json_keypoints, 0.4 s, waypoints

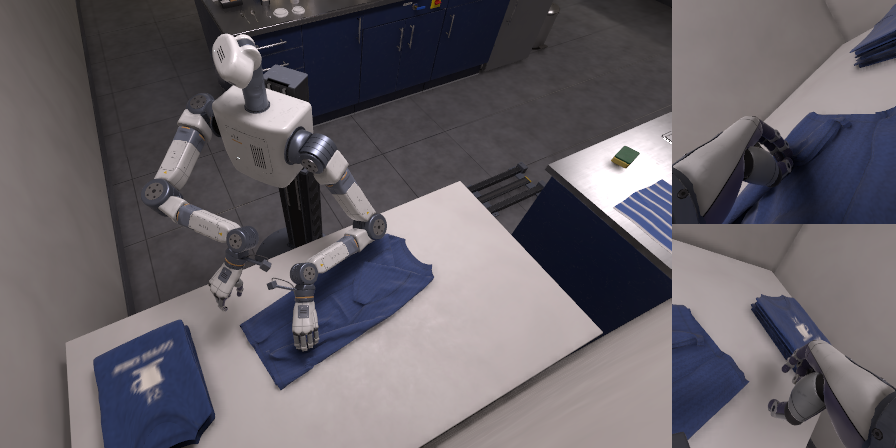R 526 162 127, 8 -1 -100, 99 -12 9, 29, tips 15 16 124, 15 77 126, 7 43 74, -10 41 66, -21 39 60. L 518 400 33, 36 21 -91, -79 -45 -42, 0, tips 15 -43 122, 21 -56 125, 4 -56 124, -13 -53 122, -28 -55 109. Base. Camera 790 669 1183, -52 -27 -81, -47 88 0
{"right": {"points": [516.3, 163.1, 246.5, 502.3, 164.7, 124.9, 550.6, 158.9, 129.0], "thumb": [14.6, 16.5, 124.2], "index": [15.1, 77.3, 125.6], "middle": [6.6, 43.2, 74.4], "ring": [-9.9, 40.5, 65.5], "little": [-21.4, 38.7, 60.0]}, "left": {"points": [474.3, 375.0, 141.4, 510.1, 395.7, 28.4, 525.9, 404.8, 36.8], "thumb": [15.2, -42.9, 122.2], "index": [21.3, -56.2, 124.8], "middle": [3.9, -56.0, 123.8], "ring": [-12.6, -53.0, 121.9], "little": [-27.5, -54.7, 109.3]}, "base": [0.0, 0.0, 0.000]}

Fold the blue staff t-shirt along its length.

{"right": {"points": [516.2, 163.0, 246.6, 502.2, 164.7, 124.9, 550.7, 158.8, 129.1], "thumb": [14.7, 17.0, 124.3], "index": [15.2, 77.5, 125.6], "middle": [6.6, 43.6, 73.7], "ring": [-9.9, 40.5, 65.7], "little": [-21.2, 38.7, 60.0]}, "left": {"points": [475.0, 376.3, 139.1, 504.2, 393.1, 22.5, 533.3, 409.8, 38.0], "thumb": [15.0, -30.1, 124.5], "index": [20.9, -63.3, 124.9], "middle": [3.8, -61.9, 125.0], "ring": [-12.6, -63.1, 121.8], "little": [-28.5, -63.8, 109.3]}}
